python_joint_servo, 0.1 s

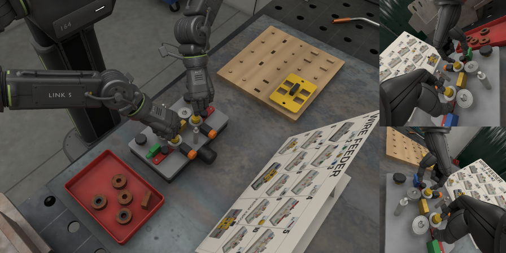R joints 106 37 -117 105 77 -37 35, 541 -64 108, 1 0 -100, 74 67 1, 16, tips 13 19 104, 13 59 105, 5 37 62, -8 34 55, -18 33 50. L joints 108 33 -118 108 67 -42 55, 532 47 107, 0 0 -100, -83 55 0, 16, tips 13 -19 104, 13 -59 105, 6 -37 62, -9 -34 55, -18 -33 50. Torso joints 708. Base. Camera 905 -339 778, -41 40 -82, 70 71 0
right.servo_j([1.847, 0.644, -2.034, 1.831, 1.336, -0.648, 0.607])
right.gripper.move(0.016)
right.move_thumb(0.013, 0.019, 0.104)
right.move_index(0.013, 0.059, 0.105)
right.move_middle(0.005, 0.037, 0.062)
right.move_ring(-0.008, 0.034, 0.055)
right.move_little(-0.018, 0.033, 0.050)
left.servo_j([1.884, 0.574, -2.066, 1.882, 1.171, -0.727, 0.961])
left.gripper.move(0.016)
left.move_thumb(0.013, -0.019, 0.104)
left.move_index(0.013, -0.059, 0.105)
left.move_middle(0.006, -0.037, 0.062)
left.move_ring(-0.009, -0.034, 0.055)
left.move_little(-0.018, -0.033, 0.050)
torso.move(0.708)
base.move(0.000, 0.000, 0.000)

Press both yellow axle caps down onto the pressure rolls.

right.servo_j([1.843, 0.647, -2.037, 1.836, 1.329, -0.646, 0.610])
right.move_thumb(0.013, 0.020, 0.104)
right.move_index(0.013, 0.058, 0.105)
left.servo_j([1.868, 0.578, -2.076, 1.887, 1.143, -0.719, 0.977])
left.move_index(0.013, -0.060, 0.105)
left.move_little(-0.018, -0.033, 0.049)
